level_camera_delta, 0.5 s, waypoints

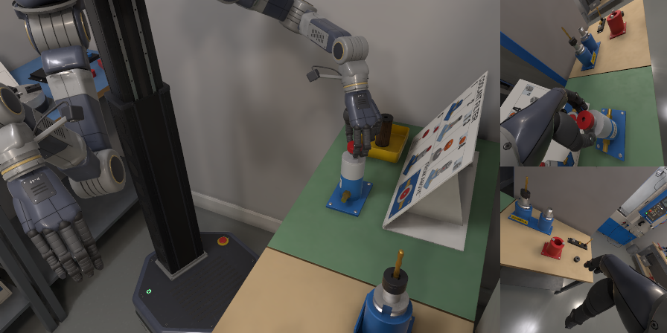R -311 508 457, 0 100 0, 65 0 -76, 96, tips 15 -12 123, 21 106 124, 4 106 125, -13 107 122, -28 104 102. L 218 664 884, 0 100 1, -18 -1 98, 47, tips 15 -16 124, 23 -77 125, 7 -78 125, -10 -40 66, -21 -39 60. Base. Camera 838, -5 63 78, 100 7 0

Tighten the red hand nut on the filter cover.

R500500500500500500500 L500500499500391500499t500500500i500500500m500500500r500500500l500500500 B500500500
